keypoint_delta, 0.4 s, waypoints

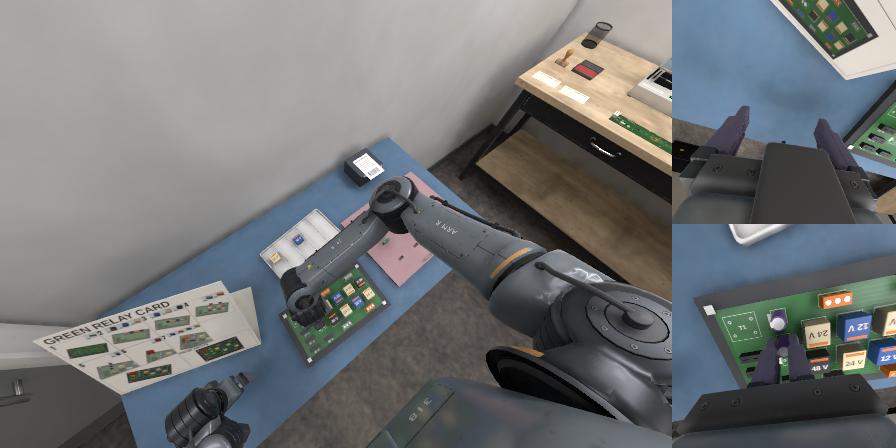R -64 836 74, 0 100 0, 82 0 57, 16. L -268 778 -124, 0 100 0, 68 0 74, 94. Base. Camera 1738, 0 90 44, 100 0 0

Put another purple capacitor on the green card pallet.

R501503501490500492507500504 L499500500 B500500500
